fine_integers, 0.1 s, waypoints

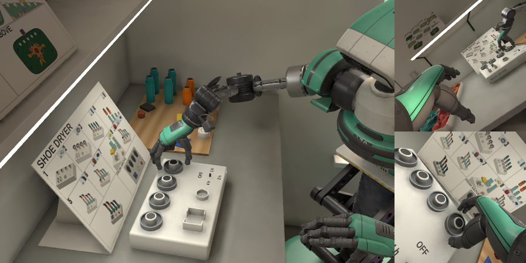R 616 -283 77, 0 0 -100, 94 -35 0, 69, tips 15 5 124, 24 88 125, 6 90 125, -10 41 66, -21 39 59. L 553 246 192, 41 -46 -79, -53 59 -62, 96, tips 15 12 123, 21 -106 124, 4 -106 125, -13 -107 122, -28 -104 102. Base. Camera 1053 578 806, -43 -72 -54, -86 51 1
61602,-28344,7686,-25741,-17946,-35,6906,1523,499,12441,2416,8805,12539,644,9004,12510,-960,4052,6567,-2138,3936,5944,55276,24552,19209,-9894,25842,-8890,9600,1506,1198,12309,2108,-10566,12423,399,-10620,12530,-1253,-10689,12155,-2812,-10442,10219,0,0,0

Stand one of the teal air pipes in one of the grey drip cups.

61089,-29203,10686,-25737,-17947,-28,6885,1446,523,12441,2412,8792,12539,645,8856,12509,-960,4053,6559,-2075,3872,5964,55277,24549,19122,-9892,25840,-8888,9600,1503,1198,12309,2112,-10566,12424,398,-10619,12530,-1256,-10691,12154,-2814,-10441,10220,2,25,-4
